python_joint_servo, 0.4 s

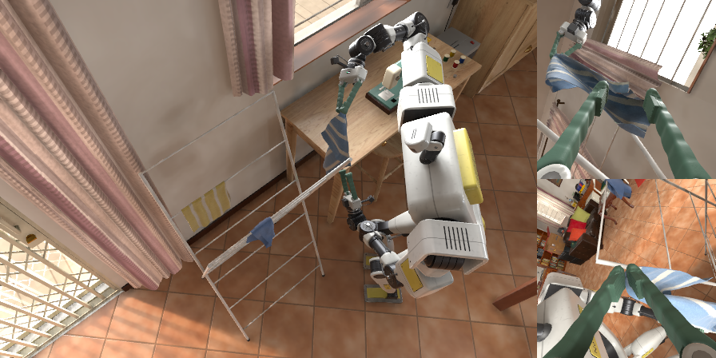R joints 23 103 46 132 -24 39 160, 421 -196 1323, 24 88 -40, 61 -46 -65, 2. L joints 35 -3 -66 67 10 67 -82, 347 -193 887, 32 -59 74, 34 -66 -67, 50. Torso joints 390. Camera 554 772 2408, 8 -51 -85, -99 -10 -4
right.servo_j([0.398, 1.797, 0.799, 2.309, -0.427, 0.687, 2.792])
right.gripper.move(0.002)
left.servo_j([0.603, -0.048, -1.154, 1.173, 0.180, 1.165, -1.436])
left.gripper.move(0.050)
torso.move(0.390)

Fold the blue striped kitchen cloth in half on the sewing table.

right.gripper.move(0.000)
